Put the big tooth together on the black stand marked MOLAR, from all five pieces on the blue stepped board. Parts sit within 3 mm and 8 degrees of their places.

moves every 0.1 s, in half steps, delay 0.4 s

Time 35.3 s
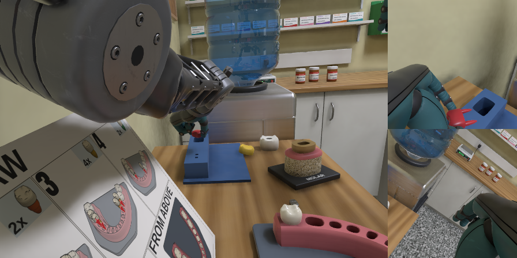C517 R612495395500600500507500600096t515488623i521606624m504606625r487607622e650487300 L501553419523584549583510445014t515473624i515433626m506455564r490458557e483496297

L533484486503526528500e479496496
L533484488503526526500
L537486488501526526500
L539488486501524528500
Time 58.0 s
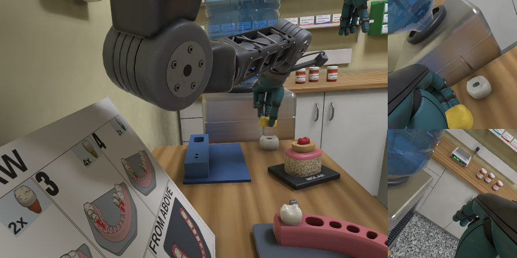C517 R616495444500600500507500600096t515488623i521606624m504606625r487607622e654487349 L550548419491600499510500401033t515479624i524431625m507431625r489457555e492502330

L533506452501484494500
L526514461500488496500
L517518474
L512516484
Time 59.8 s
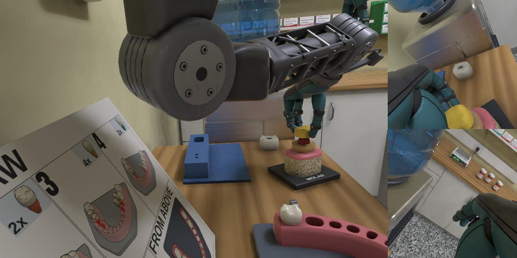C517 R616495444500600500507500600096t515488623i521606624m504606625r487607622e654487349 L565550398500600500534500406033t515479624i524431625m507431625r489457555e497504323

L500506500
L500506500
L500506500
L500506500
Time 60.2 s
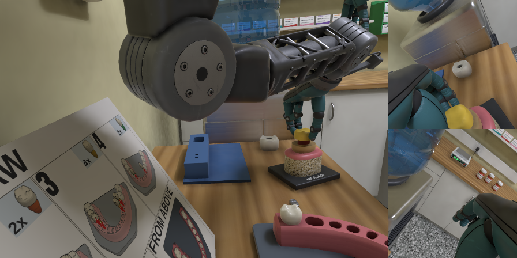C517 R616495444500600500507500600096t515488623i521606624m504606625r487607622e654487349 L565552398500600500534500406033t515479624i524431625m507431625r489457555e498504323

L500506500
L500506500
L500506500
L500504500
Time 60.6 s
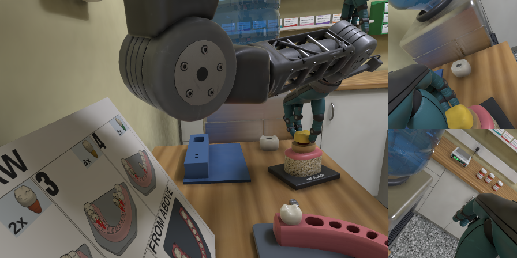C517 R616495444500600500507500600096t515488623i521606624m504606625r487607622e654487349 L565553398500600500534500406033t515479624i524431625m507431625r489457555e498504323

L500502500
L500502500
L500502500
hold
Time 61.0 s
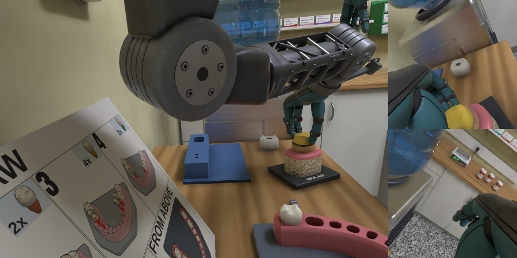C517 R616495444500600500507500600096t515488623i521606624m504606625r487607622e654487349 L565554398500600500534500406033t515479624i524431625m507431625r489457555e498504323

hold
L500502500
hold
hold
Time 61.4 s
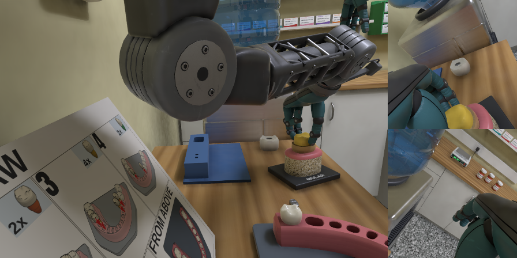C517 R616495444500600500507500600096t515488623i521606624m504606625r487607622e654487349 L565555398500600500534500406033t515479624i524431625m507431625r489457555e498504323

L502502500
hold
L500504500
hold
L500500500
L500500498
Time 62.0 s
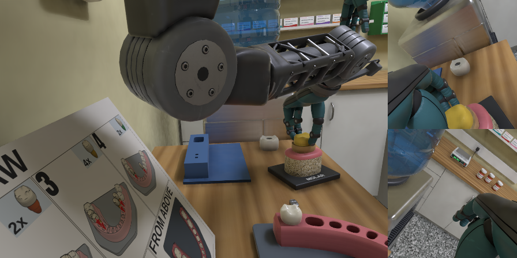C517 R616495444500600500507500600096t515488623i521606624m504606625r487607622e654487349 L565555398500600500534500406033t515479624i524431625m506431625r489457555e498504323

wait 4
Lt502492499i500504500m499504499
Lt501497500i500502500m500502500
L500500498t500501500i500499500m500499500
Lt500503500i500497500m500497500
Lt500505500i500495500m500495500
L500500500t500513500i500484500m500484500r500501504
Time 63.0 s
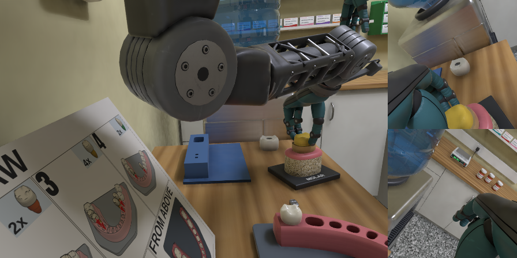C517 R616495444500600500507500600096t515488623i521606624m504606625r487607622e654487349 L565555398500600500534500406033t515479624i524431625m506431625r489457555e498504323

Lt500514500i500483500m500483500r500501505
Lr501501505
Lr501501506
hold
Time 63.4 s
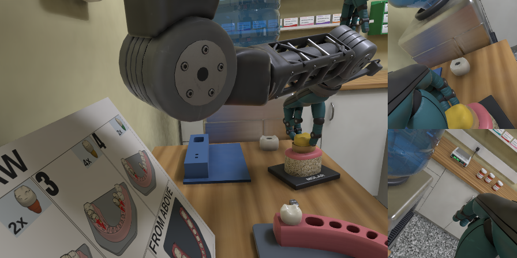C517 R616495444500600500507500600096t515488623i521606624m504606625r487607622e654487349 L565555398500600500534500406041t515483624i524426626m506426626r489457555e498504322

Lr500501504
hold
hold
L500498500r500500501
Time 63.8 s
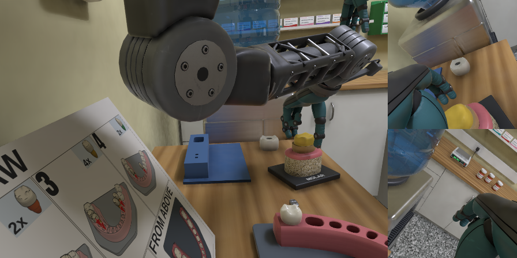C517 R616495444500600500507500600096t515488623i521606624m504606625r487607622e654487349 L565555398500600500534500406069t515495624i524411626m506411625r490459561e498504322

hold
L500492500
L500486500
L500480500
L500476500
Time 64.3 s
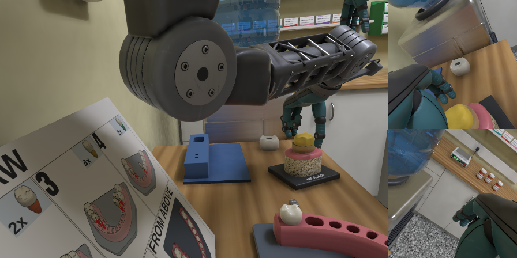C517 R616495444500600500507500600096t515488623i521606624m504606625r487607622e654487349 L565555398500600500534500406070t515496624i524411626m506411625r490460565e498504322

L500474500
L500474500
L500482500
hold
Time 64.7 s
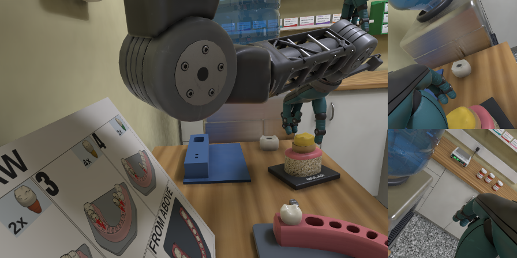C517 R616495444500600500507500600096t515488623i521606624m504606625r487607622e654487349 L565551398500600500534500406070t515496624i524411626m506411625r490460566e498504322

hold
L499498508500502500500
L496494521500504500500
L492492537500508500500
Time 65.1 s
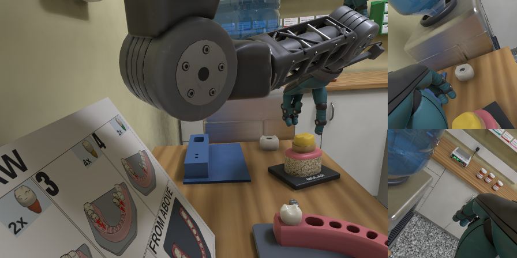C517 R616495444500600500507500600096t515488623i521606624m504606625r487607622e654487349 L565547398500600500534500406070t515496624i524411626m506411625r490460566e498504323

L491490547500510500500
L490492555500510500500
L493494559500512500500e482488554
L491496561500512500500e473482565
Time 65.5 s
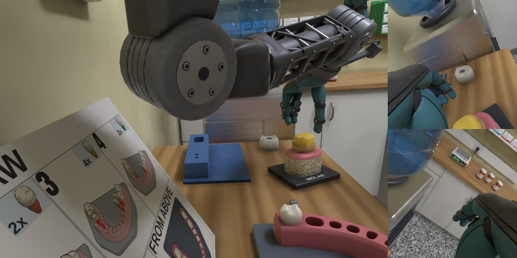C517 R616495444500600500507500600096t515488623i521606624m504606625r487607622e654487349 L565546400500600500533500406070t515496624i524411626m506411625r490460566e498504324

L489498564500512500500e482482554
L491502559500512500500e493486541
L489504560500512498500e494488535
L487506562502512498500e496486535
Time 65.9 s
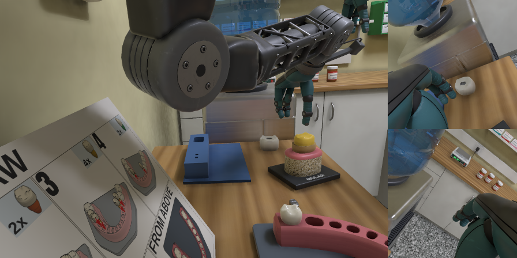C517 R616495444500600500507500600096t515488623i521606624m504606625r487607622e654487349 L563544411500600500525500403070t515496624i524411626m506411625r490460566e496502332

L489510562502512500500
L493518559500514500500
L492526555500516500500
L492534549502516500500
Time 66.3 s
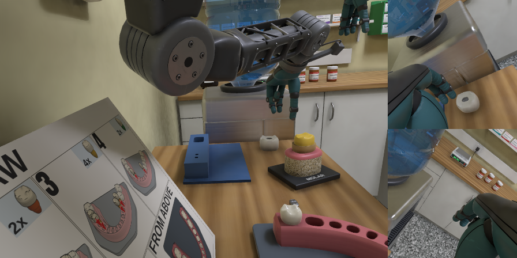C517 R616495444500600500507500600096t515488623i521606624m504606625r487607622e654487349 L561545425500600499516499401070t515496624i524411626m506411625r490460566e493499343

L493544541502516500500
L495552531500516498500
L497558523500516498500
L500562514500516500500
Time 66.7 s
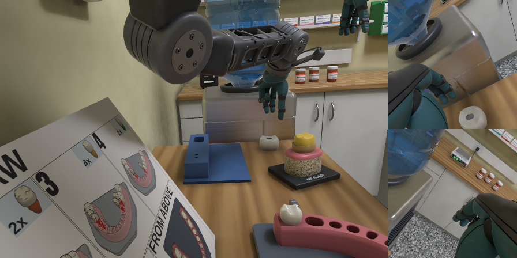C517 R616495444500600500507500600096t515488623i521606624m504606625r487607622e654487348 L559549438500600500506500400070t515496624i524411626m506411625r490460566e494496350

L501560508502514500500
L500554504502512500500
L500546500500508500500
L500534500500506500500
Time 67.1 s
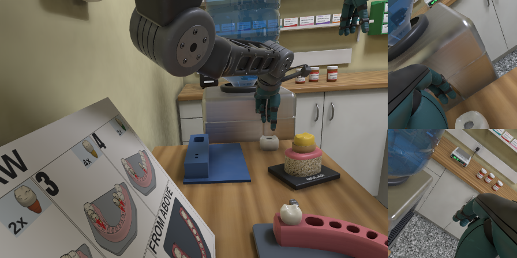C517 R616495444500600500507500600096t515488623i521606624m504606625r487607622e654487348 L558561446500600500492500400070t515496624i524411626m506411625r490460566e497493355

L500522500
L500512500500502500500
hold
hold
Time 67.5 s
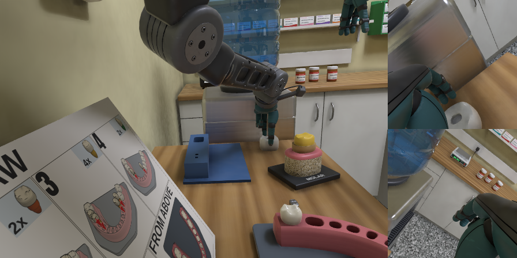C517 R616495444500600500507500600096t515488623i521606624m504606625r487607622e654487348 L558571446500600500485500401070t515496624i524411626m506411625r490460566e499493356

hold
Lt500495500i500504500m500505500
L500500500
Lt500495500i500504500m500505500
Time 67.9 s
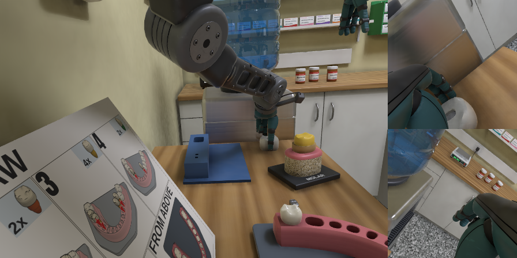C517 R616495444500600500507500600096t515488623i521606624m504606625r487607622e654487348 L558575446500600500483500402070t515496624i524411626m506411625r490460566e500493356

Lt500495500i500504500m500505500
Lt500495500i500504500m500505500
Li500504500m500505500
Lt500496500i500505500m500505500
Lt500496500i500505500m500505500
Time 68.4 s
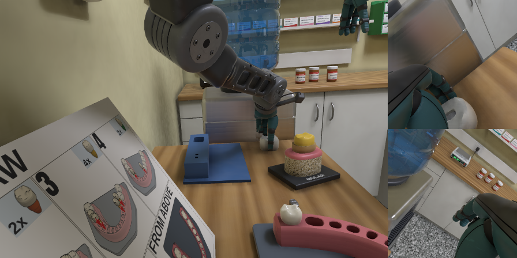C517 R616495444500600500507500600096t515488623i521606624m504606625r487607622e654487348 L558575446500600500483500402060t515491624i524415626m506416625r490460566e500493356

Li500505500m500505500
Lt500501500i500506500m500500499
Lt500498500i500501500m500502500
Lt500492499i500502499m500503499r500500499
